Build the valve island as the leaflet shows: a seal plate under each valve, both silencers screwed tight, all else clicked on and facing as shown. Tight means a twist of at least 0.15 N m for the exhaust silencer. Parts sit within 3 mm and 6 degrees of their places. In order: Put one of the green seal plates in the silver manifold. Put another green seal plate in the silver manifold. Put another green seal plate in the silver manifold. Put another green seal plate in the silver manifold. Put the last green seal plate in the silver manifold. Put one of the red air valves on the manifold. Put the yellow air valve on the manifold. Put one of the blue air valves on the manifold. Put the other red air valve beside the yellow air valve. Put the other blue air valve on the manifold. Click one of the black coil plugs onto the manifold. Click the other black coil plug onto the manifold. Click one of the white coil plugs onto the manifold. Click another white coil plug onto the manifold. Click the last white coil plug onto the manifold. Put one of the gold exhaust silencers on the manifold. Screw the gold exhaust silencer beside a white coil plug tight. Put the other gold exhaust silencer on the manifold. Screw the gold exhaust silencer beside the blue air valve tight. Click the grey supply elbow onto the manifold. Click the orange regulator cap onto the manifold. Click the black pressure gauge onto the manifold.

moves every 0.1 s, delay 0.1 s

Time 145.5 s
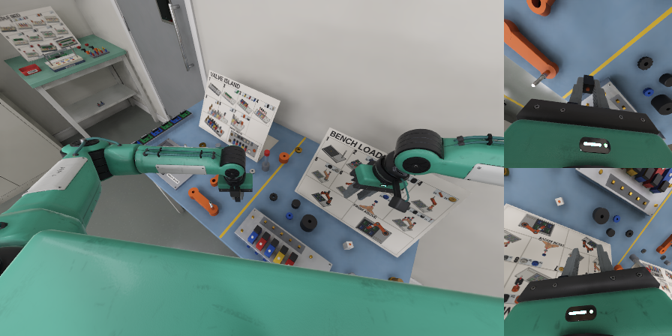C553 R577622318487599506402486511034e655542262 L488656330500600500600500494019e393594326

R555469527499528499500 L552500461500529499500e556508517
R556472526499528499500 L550499462500529500500e558507514
R555475526499528500500 L542499467500525500500e551505510
R555478526499529501500 L532501473500519500500e540504505
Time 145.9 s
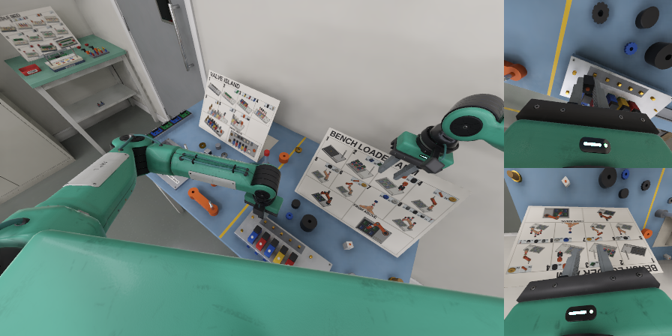C553 R604608331490599510417486555034e659542247 L512656312499600500586501449019e422598335

R554484525498530501500 L520507483499512499500e525505501
R555491524498532502500 L510514491499506499500
R555503522497534504500e500501502 L502514496500502499500
R554516519497535507500e499501507 L500510498
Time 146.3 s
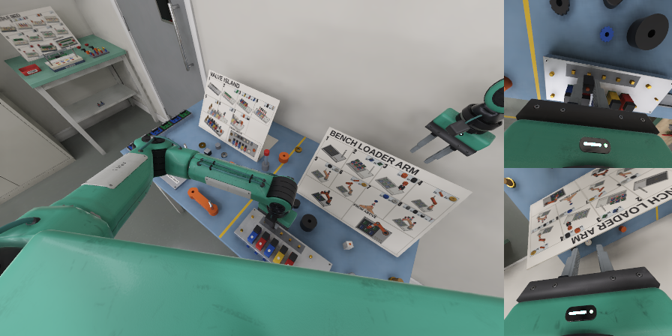C554 R628604341489599511452486587034e659542246 L518661307500600500579500439019e429600334

R546534513496533508500
R536549507495530509500 L499501499
R526557502495526509500 L499499500
R519559499495522509500e498514515
